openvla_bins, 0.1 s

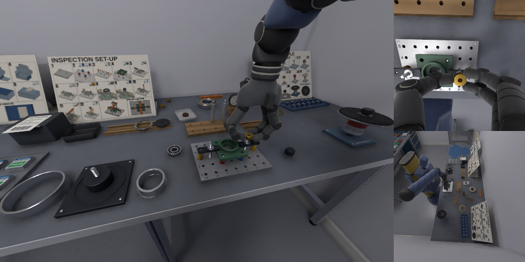R 157 22 407, 0 83 56, 98 -10 15, 16, tips 0 -21 158, 15 17 160, -15 17 160. Base. Head -3 34. Camera 317, 0 -83 -56

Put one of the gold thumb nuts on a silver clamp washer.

128 128 128 128 128 128 1 128 128 128 128 128 128 128 128 128 128 128 128 128 128
